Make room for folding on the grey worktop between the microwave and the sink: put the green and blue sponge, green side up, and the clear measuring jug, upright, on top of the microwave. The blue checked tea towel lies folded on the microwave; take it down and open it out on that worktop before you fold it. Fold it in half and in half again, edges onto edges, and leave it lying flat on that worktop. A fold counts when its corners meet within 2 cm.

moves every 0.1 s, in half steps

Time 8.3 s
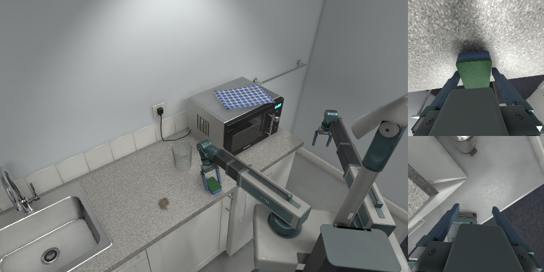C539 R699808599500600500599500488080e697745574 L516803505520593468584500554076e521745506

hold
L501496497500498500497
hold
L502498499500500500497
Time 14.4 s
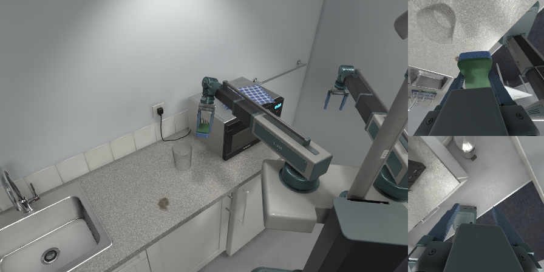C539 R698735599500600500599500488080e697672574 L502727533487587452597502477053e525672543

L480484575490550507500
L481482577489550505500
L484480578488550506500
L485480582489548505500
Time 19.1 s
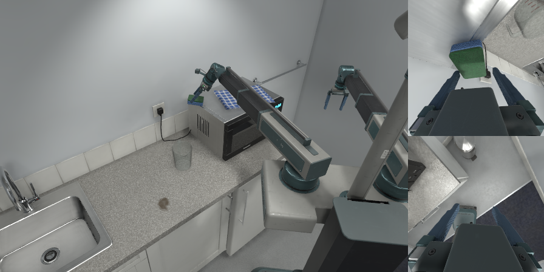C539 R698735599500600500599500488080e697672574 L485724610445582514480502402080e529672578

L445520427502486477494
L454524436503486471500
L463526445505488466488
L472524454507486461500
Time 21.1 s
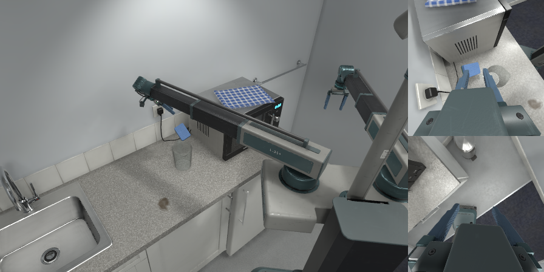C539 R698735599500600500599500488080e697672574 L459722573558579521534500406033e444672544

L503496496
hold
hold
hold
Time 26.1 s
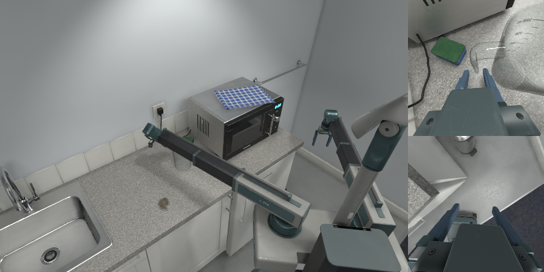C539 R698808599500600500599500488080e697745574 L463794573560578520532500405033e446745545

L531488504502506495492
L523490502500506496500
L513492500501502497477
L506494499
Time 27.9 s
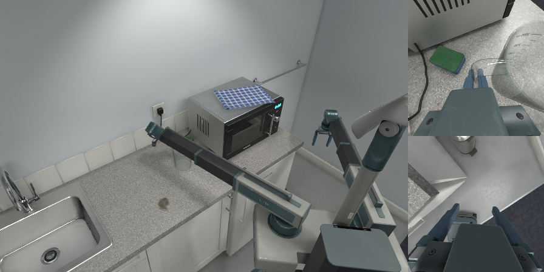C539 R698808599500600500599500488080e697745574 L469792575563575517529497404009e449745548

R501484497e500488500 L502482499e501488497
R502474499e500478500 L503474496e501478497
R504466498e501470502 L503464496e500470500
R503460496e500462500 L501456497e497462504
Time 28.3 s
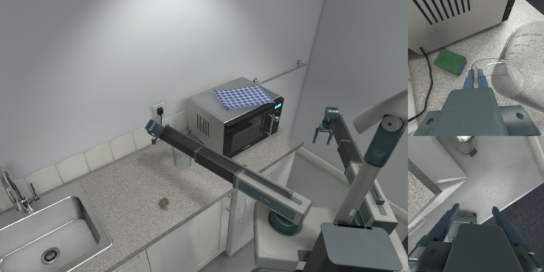C539 R699802599500600500599500488080e697740574 L469787575563575518529499404009e449740547

R501452497e500460500 L501450497e495460503
R501446497e498458501 L501444497e494458501
R502440499e500456500 L501438497e492456502
R502442499e501458502 L501442497498500501500e494458501
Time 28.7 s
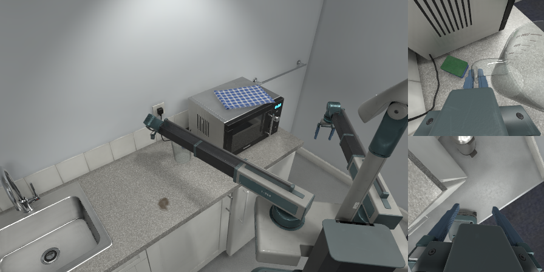C539 R698792599500600500599500488080e697730574 L469776575565574519529499404009e448730547

R501440497e500458500 L503444496e496458502
R503442496e500458500 L503446496e499458503
R503440496e500458500 L503444496e498458501
R502440499e501458502 L502444499e496458502
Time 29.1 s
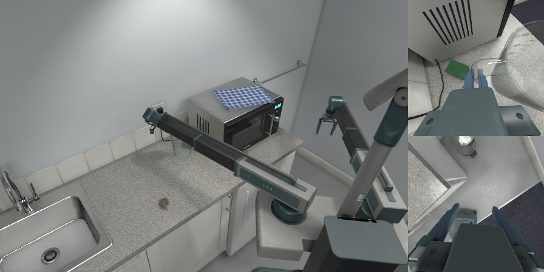C539 R698782599500600500599500488080e697720574 L469766575565574519529498404009e448720547

R502440499e499458503 L501444497e496458502
R501440497e500456500 L501444497e498456501
R501440497e500458500 L503444496e498458501
R501440497e500458500 L503444496e499458503
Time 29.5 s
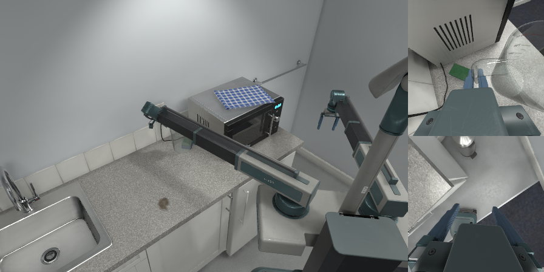C539 R698772599500600500599500488080e697711574 L469756575565574519529498404009e448711547

R502440499e500456500 L501444497e499456503
R504440498e500458500 L501446497e499458503
R503440496e500458500 L503446496e499458503
R503440496e500458500 L504446498e501458502
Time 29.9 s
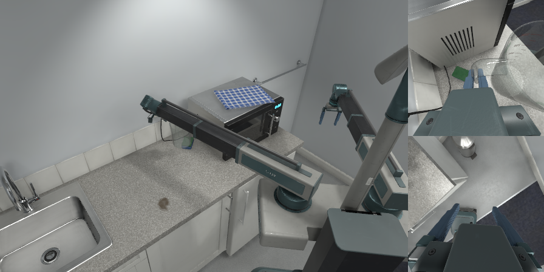C539 R698762599500600500599500488080e697701574 L469746575565574519529498404009e448701547

R501438497e500456500 L502444499e497456504
R502442499e498458501 L501446497e498458501
R501440497e500456500 L503446496e498456501
R503442496e500456500 L503446496e498456501
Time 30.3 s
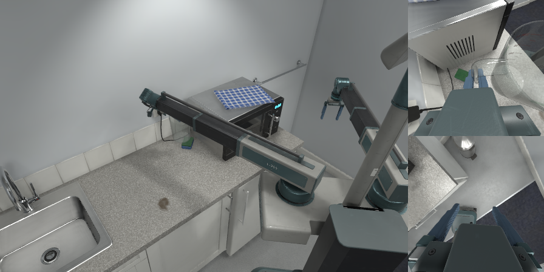C539 R698752599500600500599500488080e697690574 L469736575565574519529498404009e448690547

R503442496e500458500 L503444496e498458501
R502440499e501458502 L501444497e496458502
R502442499e499458503 L501446497e498458501
R501444497e500458500 L503448496e501458502
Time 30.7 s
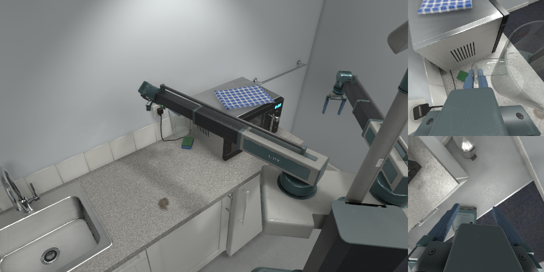C539 R698742600500600500599500488080e697681574 L468726575565574519529498404009e448681547

R503450496e500456500 L503454496e504456503
R503458496e500462500 L503462496e505462504
R503472496e500474500 L504472498e502474504
R501484497e500488500 L502484499e499488503
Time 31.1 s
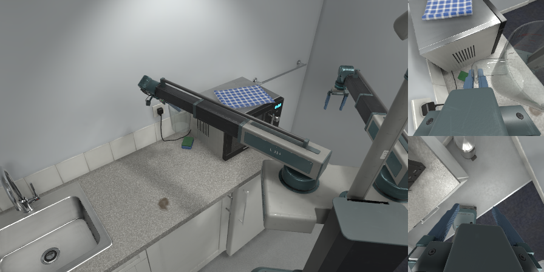C539 R698735599500600500599500488080e697672574 L469720575563575518529498404009e449672547

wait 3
L503494496
hold
hold
L499492498500494500500
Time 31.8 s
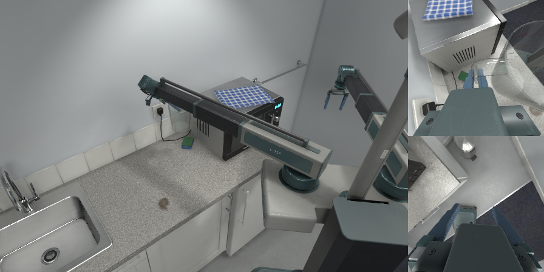C539 R698735599500600500599500488080e697672574 L469720575563575518529498404009e449672547

L496490502501488497500
L495486503504482495500
L491482505505476493500
L489476505506470490500
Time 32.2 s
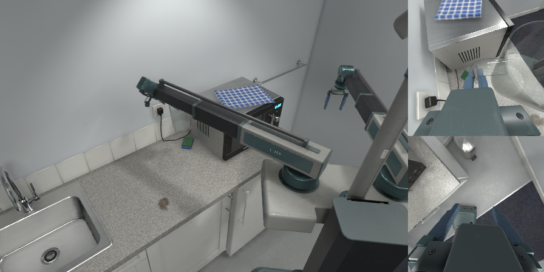C539 R698735599500600500599500488080e697672574 L467718576563573527540500408009e448672542

L488472508508468489500
L488472511508468489500
L489472514508468489500
L493478522504468491500
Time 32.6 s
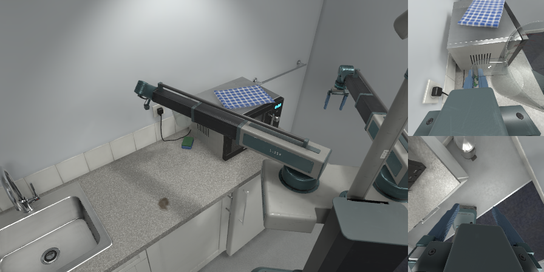C539 R698735599500600500599500488080e697672574 L464713579559564549563501422009e448672534

L497486529502466495500
R504498498 L499494534499466498500
L504498538498464501500
L504498543499464503500
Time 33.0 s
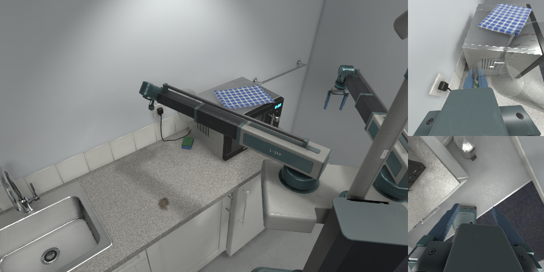C539 R698735599500600500599500488080e697672574 L463712587545563563581500442009e455672532

L503496541499464503500
L501492542500464500500
L504488543502464499500
L504486543504464498500
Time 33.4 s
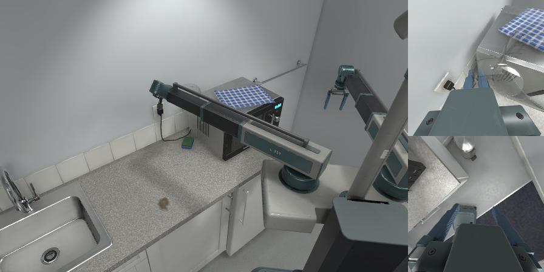C539 R698735599500600500599500488080e697672574 L463712598526562574594500467009e466672535

L509484545505464497500
L514484549504464498500
L522488552502466499500
L529494557499466498500
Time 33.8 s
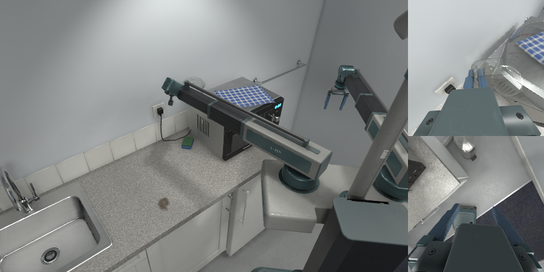C539 R698735599500600500599500488080e697672574 L465710609505560580600500493009e480672541

L535498561497464499500
L537500560496466500500
L535500552496472500500
L528504537495478498500
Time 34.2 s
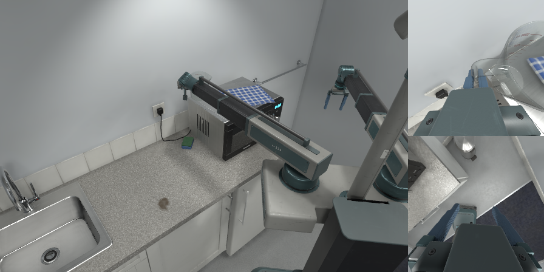C539 R698735599500600500599500488080e697672574 L472711621487561578599500516009e497672554

L518508522492486497500
L510512511489492497500
L506514504488496495500
R501496497 L504516498486500494500
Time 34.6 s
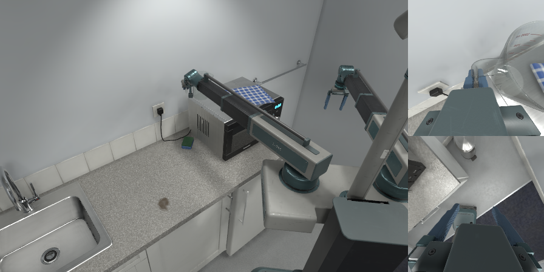C539 R698735599500600500599500488080e697672574 L475714627481567572597500526009e502672561

L502516495487500496500
L502512495488500495500
L504508495491500496500
L502506495492500497500
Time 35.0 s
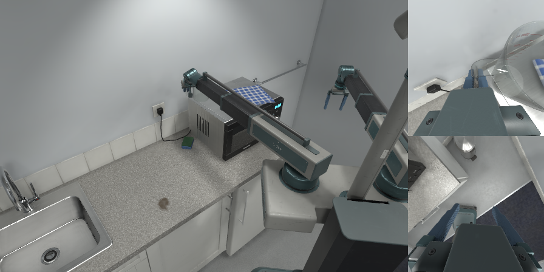C539 R698735599500600500599500488080e697672574 L475718626483573566597499526009e500672564

L502502495
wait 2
L501494497500500500500
hold
L501494497500500500500
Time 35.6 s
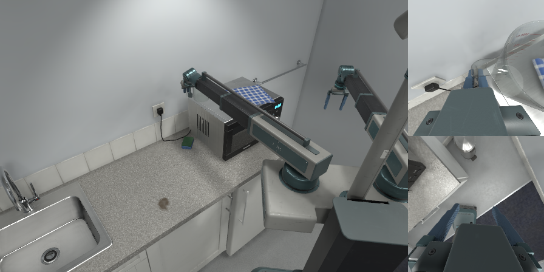C539 R698735599500600500599500488080e697672574 L475719626485575565596497526009e499672564

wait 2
L503496496498500501500
L501498497497500504517
hold
L501496497499498503524
hold
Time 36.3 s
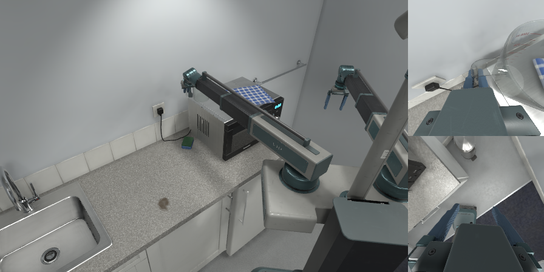C539 R698735599500600500599500488080e697672574 L475719626484575564596498527009e500672565

hold
L502496499500498500500
L503496496
L503494489
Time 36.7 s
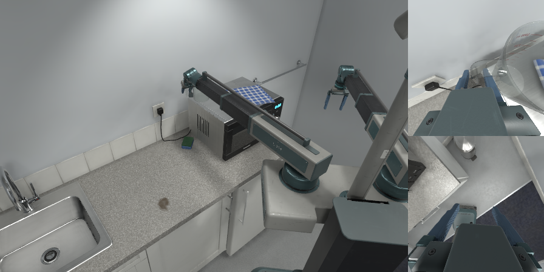C539 R698735599500600500599500488080e697672574 L475720626483575564596498528033e500672565

L505494479501502502500
L510492463
L515490450502502504503
L514490444504504503500
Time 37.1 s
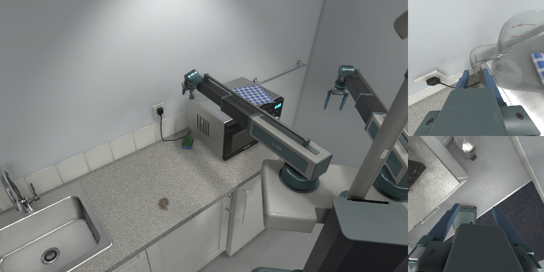C539 R698735599500600500599500488080e697672574 L477719619483574565596499527033e503672558

L514490444504508503513
L509490451504516500500
L501488459504524500524
L494486467507530501500
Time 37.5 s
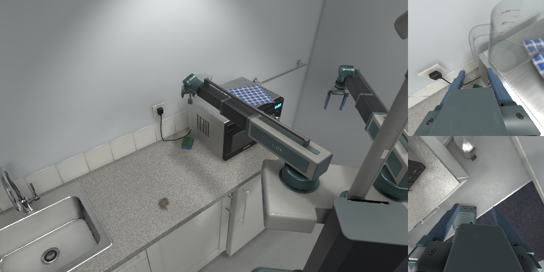C539 R698735599500600500599500488080e697672574 L479718609490572569599499515060e501672546

L493482472509534500514
L493480477511534499500
L493478477512530501506
L496480479510524502500
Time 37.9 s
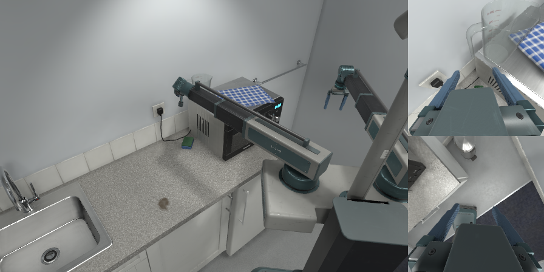C539 R698735599500600500599500488080e697672574 L477715604506568574600499493080e490672538

L499484485507516501500
L498488492504508500500
hold
hold
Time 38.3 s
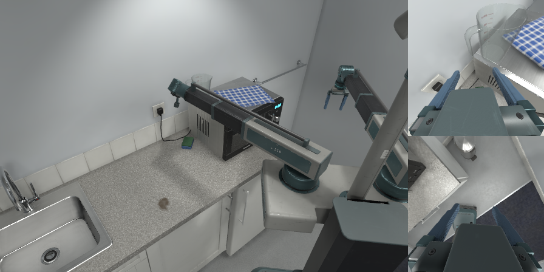C539 R698735599500600500599500488080e697672574 L476713602513564576599500483080e486672536

L504496498
hold
R503500496 L503500496
R503508496e500512500 L501508497e500512500
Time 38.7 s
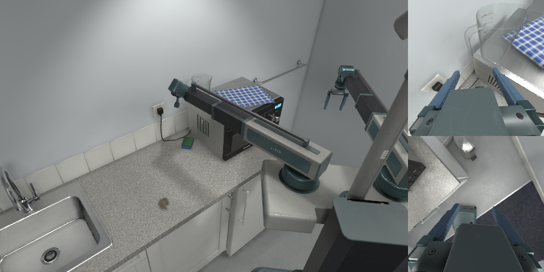C539 R698735599500600500599500488080e697672574 L476713602513564576599500483080e486672536

R501518497e500520500 L501516497e498520501
R502526499e501528502 L501524497e500528500
R502532499e501536502 L501532497e500536500
R503540496e500540500 L503538496e501540502
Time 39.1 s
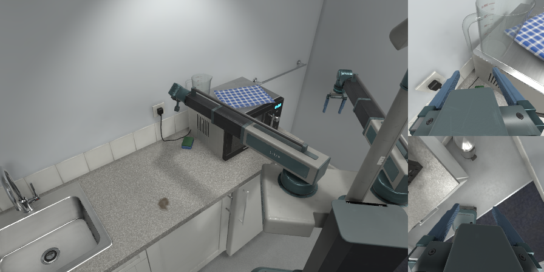C539 R698742599500600500599500488080e697678574 L476720602513564576599500483080e486678536

R501546497e500544500 L504544498e502544504
R501554497e500544500 L502552499e502544508
R501552497e500544500 L501550497e499544507
R501552497e500542500 L503546496e499542503
